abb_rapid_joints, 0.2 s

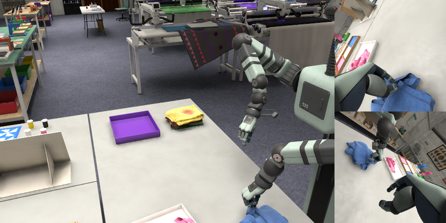R joints 129 25 49 140 38 31 -22, 394 -62 208, 6 0 -100, 84 54 5, 15, tips 13 20 104, 13 59 105, 6 36 62, -8 34 55. L joints 92 38 64 102 48 20 -50, 484 155 64, -22 8 -97, -92 32 24, 0, tips 13 -33 103, 14 -46 104, 5 -37 58, -8 -34 52. Torso joints 797. Base. Camera 1043 870 893, -26 -86 -44, -95 30 -3
T_ROB_R: MoveAbsJ [128.9,25.1,48.9,139.8,38.3,30.7,-21.6], vmax, fine, tool0;
T_ROB_R: g_MoveTo 14.9;
T_ROB_R: Set_thumb [12.7,20.0,104.2];
T_ROB_R: Set_index [12.7,58.6,105.1];
T_ROB_R: Set_middle [5.7,36.4,61.9];
T_ROB_R: Set_ring [-8.4,34.1,55.1];
T_ROB_L: MoveAbsJ [91.8,37.9,63.8,102.3,47.7,19.8,-49.6], vmax, fine, tool0;
T_ROB_L: g_MoveTo 0.0;
T_ROB_L: Set_thumb [13.2,-33.3,103.2];
T_ROB_L: Set_index [13.9,-45.6,103.8];
T_ROB_L: Set_middle [5.5,-36.7,57.6];
T_ROB_L: Set_ring [-8.3,-33.8,51.5];
Set_torso [796.5];
Set_base [0.0,0.0,0.0];

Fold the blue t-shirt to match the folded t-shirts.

T_ROB_R: g_MoveTo 15.1;
T_ROB_R: Set_thumb [12.8,20.5,104.2];
T_ROB_R: Set_index [12.6,58.7,105.1];
T_ROB_R: Set_middle [5.7,36.4,62.0];
T_ROB_R: Set_ring [-8.4,34.0,54.9];
T_ROB_L: MoveAbsJ [91.8,38.0,63.7,102.6,47.7,20.0,-49.5], vmax, fine, tool0;
T_ROB_L: Set_thumb [14.2,-42.5,99.5];
T_ROB_L: Set_index [15.9,-36.6,100.7];
T_ROB_L: Set_middle [5.5,-36.6,55.9];
T_ROB_L: Set_ring [-8.3,-33.8,49.6];
Set_base [0.0,0.2,0.0];
